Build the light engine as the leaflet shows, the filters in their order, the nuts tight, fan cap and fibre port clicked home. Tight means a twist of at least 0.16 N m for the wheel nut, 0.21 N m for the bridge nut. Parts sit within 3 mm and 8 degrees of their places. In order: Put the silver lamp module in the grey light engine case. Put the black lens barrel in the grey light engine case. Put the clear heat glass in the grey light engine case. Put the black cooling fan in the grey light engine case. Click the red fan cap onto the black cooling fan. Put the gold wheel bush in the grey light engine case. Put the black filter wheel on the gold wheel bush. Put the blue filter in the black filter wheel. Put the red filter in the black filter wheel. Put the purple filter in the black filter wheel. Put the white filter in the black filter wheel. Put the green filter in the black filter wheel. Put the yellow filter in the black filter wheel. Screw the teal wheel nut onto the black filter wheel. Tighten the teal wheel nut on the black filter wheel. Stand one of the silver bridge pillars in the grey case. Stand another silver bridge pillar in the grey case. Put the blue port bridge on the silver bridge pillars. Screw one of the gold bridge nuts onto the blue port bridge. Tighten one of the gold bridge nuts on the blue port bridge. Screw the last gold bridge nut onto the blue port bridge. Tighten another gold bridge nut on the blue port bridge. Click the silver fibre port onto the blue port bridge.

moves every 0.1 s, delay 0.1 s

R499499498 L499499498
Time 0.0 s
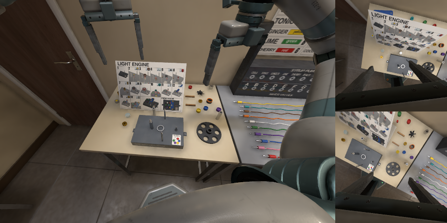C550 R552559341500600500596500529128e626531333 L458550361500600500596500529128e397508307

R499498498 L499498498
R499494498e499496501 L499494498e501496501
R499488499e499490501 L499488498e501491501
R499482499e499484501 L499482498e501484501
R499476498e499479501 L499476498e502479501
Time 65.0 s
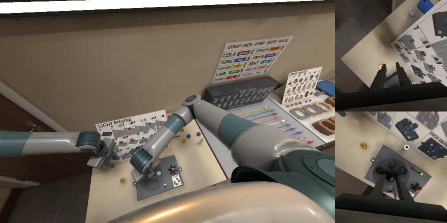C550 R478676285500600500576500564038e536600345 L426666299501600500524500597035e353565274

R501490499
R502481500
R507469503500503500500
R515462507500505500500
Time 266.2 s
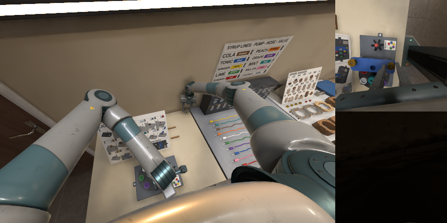C550 R542691416500600500600500494048e583584351 L497670272500600500558500418035e437575322

L498499499500426500500
L499500499500427500500
L500500498501427500500
L500500498501427500500
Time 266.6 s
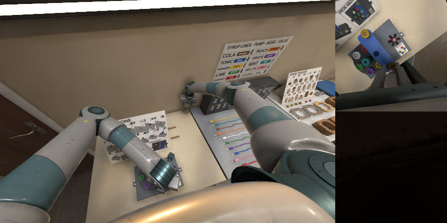C550 R542691416500600500600500494048e583584351 L497670272500600499599500487035e427590316

L499500498501426500500
L498500499500426500500
L499501499500426500500
L499501499501426500500
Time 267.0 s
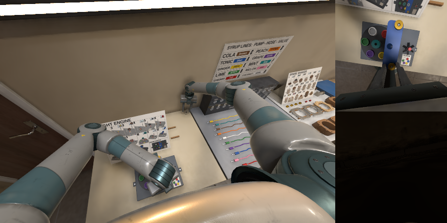C550 R542691416500600500600500494048e583584351 L497670272500600499577501564035e420606307

L499501498501427500500
L500500498501427500500
L499500498500443501500
L499499499500465500500
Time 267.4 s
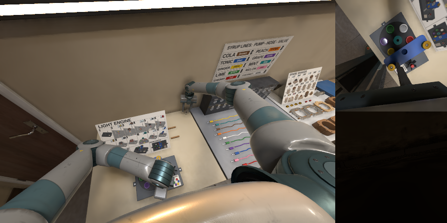C550 R542691416500600500600500494048e583584351 L497670272501600499507501600035e417621295

hold
L499500499501495500483
hold
hold
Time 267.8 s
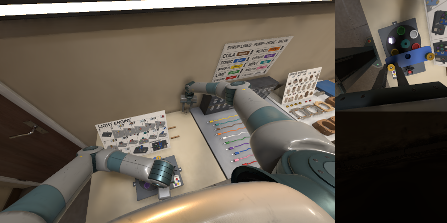C550 R542691416500600500600500494048e583584351 L497670272501600499486501599026e417626289

hold
hold
L500500498500515500500
L500499499500535500500
L500499499500553500500
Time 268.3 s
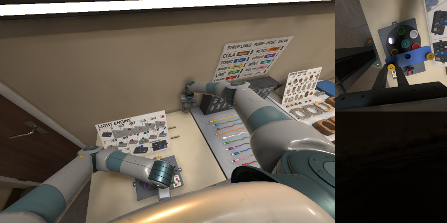C550 R542691416500600500600500494048e583584351 L497670272500600500489500599026e417625290

L500499498500563500490
L500499498500567500500
L499499497500568500500
L499499497500568500500
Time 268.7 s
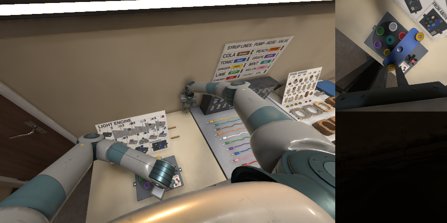C550 R543691416500600500600500494048e583584351 L497671272500600500550500587025e419614301

L499499497500568500500
L498499497500568500500
L498499496500568501500
L497499496500568501500
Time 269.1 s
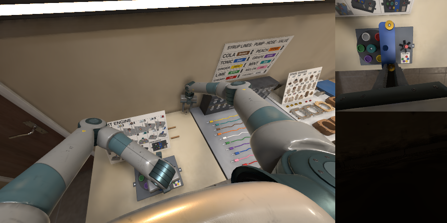C550 R542691415500600500600500494048e583584351 L497671272500600500596500529025e422600311

L497499496500568501500
L496499496500568501500
L496499496500568501500
L495499496500568502500
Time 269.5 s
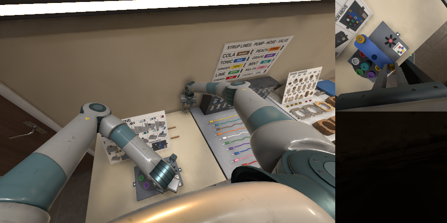C550 R542691415500600500600500494048e582584351 L497671272501600500590499456025e429586318

L495499497500568502500
L495499497500558502500
L500499500500485499490
L501499500500466499490
